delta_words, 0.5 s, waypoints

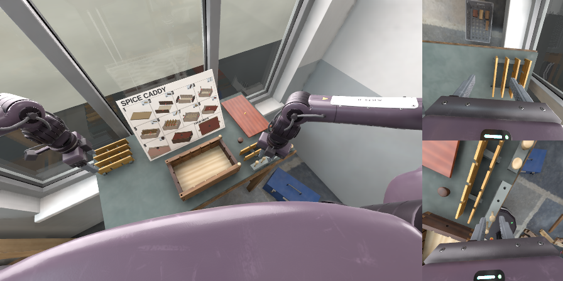R 231 600 290, 0 100 0, 86 0 -51, 30. L -462 561 252, 0 100 0, -48 0 88, 78. Base. Camera 711, 0 85 53, 100 0 0

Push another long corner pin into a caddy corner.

R down 13 tipaway 0 L right 0 B500500500
